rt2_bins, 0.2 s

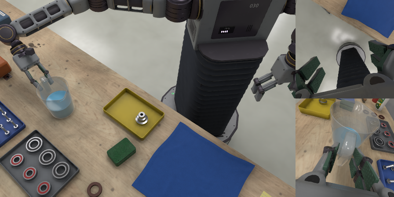R 250 -840 94, 60 48 -64, 63 -78 0, 38. L 507 -27 256, 0 0 -100, 0 -100 0, 112. Camera 931 -481 879, -58 6 -81, 10 99 0

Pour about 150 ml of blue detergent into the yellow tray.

0 128 128 121 128 128 128 169 128 128 128 128 128 128 0
